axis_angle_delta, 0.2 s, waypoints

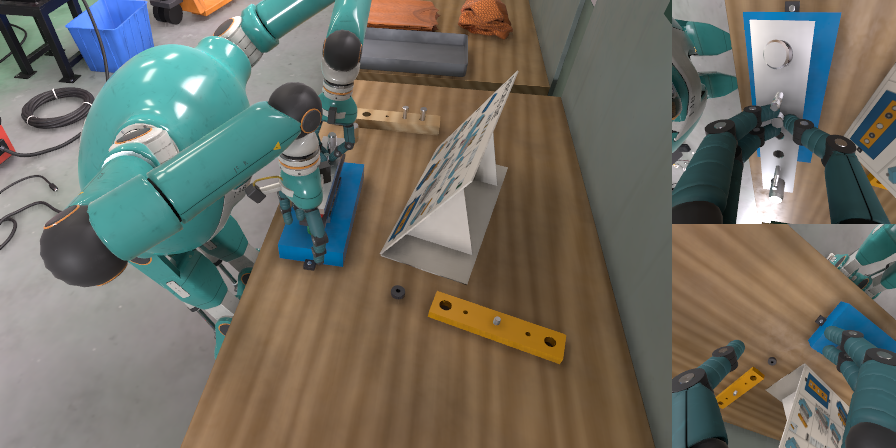R 379 -298 214, 0 0 -100, -61 79 0, 86, tips 0 -52 145, 12 51 147, -12 51 147. L 354 0 153, -11 -5 -99, 99 0 -11, 2, tips 0 7 145, 12 -13 146, -12 -11 147. Base. Camera 546 -815 784, -15 69 -71, 98 21 -1

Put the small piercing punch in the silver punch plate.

right position: 0.0 0.0 0.0; gripper: 8.7; thumb: 0.0 0.0 0.0; index: 0.0 0.0 0.0; middle: 0.0 0.0 0.0
left position: -0.1 0.0 -0.2; rotation: 0.36 0.91 0.20 0.2; gripper: 0.0; thumb: 0.0 -0.6 -0.3; index: 0.0 0.5 -0.2; middle: 0.0 0.6 -0.3
base: 0.0 0.0 0.0
